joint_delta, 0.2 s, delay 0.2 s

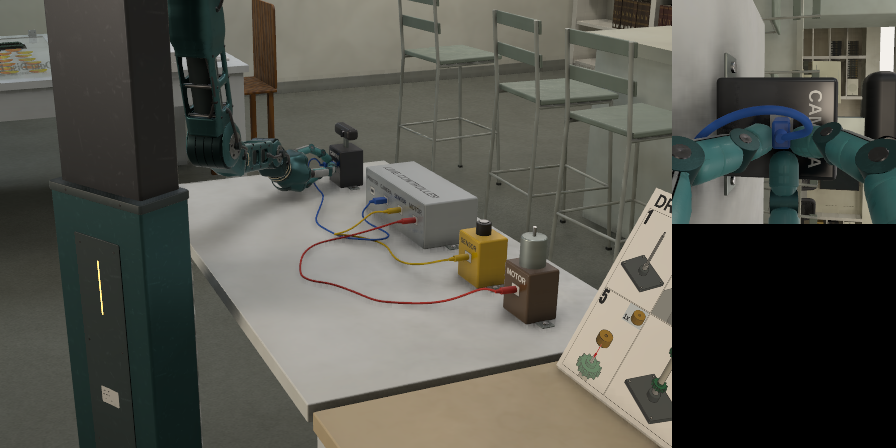R joints -19 4 75 -3 -27 45, 597 110 904, 99 -13 -9, 1 -53 85, 8, tips 0 -16 152, 11 7 152, -7 4 149. Torso joints 773. Base. Camera -1131 -1250 1538, 75 58 -34, 61 -79 0

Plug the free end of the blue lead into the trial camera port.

R501456671502305483514t500495500i505503500m490506504 B500500500
